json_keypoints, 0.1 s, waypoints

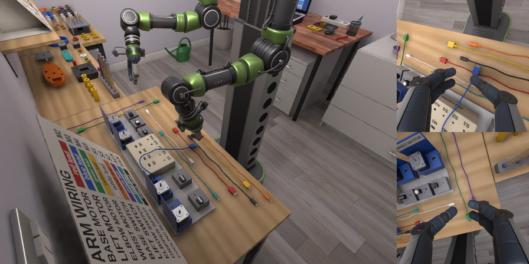R 413 -227 955, 17 4 -98, -23 -97 -8, 20, tips 0 -19 146, 12 18 147, -12 18 147. L 371 141 897, -21 -42 -88, -24 90 -37, 26, tips 0 22 145, 12 -21 146, -12 -21 147. Base. Camera 721 662 1502, -43 -57 -70, -81 59 2
{"right": {"points": [392.2, -232.6, 1072.7, 417.3, -208.0, 956.3, 408.2, -246.6, 953.0], "thumb": [0.0, -19.1, 145.9], "index": [11.5, 17.7, 146.8], "middle": [-11.5, 17.9, 146.7]}, "left": {"points": [395.9, 191.2, 1003.0, 365.1, 161.6, 888.6, 376.1, 120.4, 905.4], "thumb": [0.0, 22.0, 145.4], "index": [11.5, -21.0, 146.4], "middle": [-11.5, -21.0, 146.7]}, "base": [0.0, 0.0, 0.000]}

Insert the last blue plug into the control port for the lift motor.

{"right": {"points": [392.4, -233.5, 1072.7, 417.5, -207.6, 956.4, 408.4, -246.8, 952.8], "thumb": [0.0, -19.0, 145.9], "index": [11.5, 17.7, 146.4], "middle": [-11.5, 18.1, 146.8]}, "left": {"points": [416.2, 194.0, 993.3, 373.7, 177.8, 879.9, 377.2, 134.4, 894.1], "index": [11.5, -20.9, 146.5], "middle": [-11.5, -20.9, 146.8]}, "base": [0.2, 0.5, 0.000]}
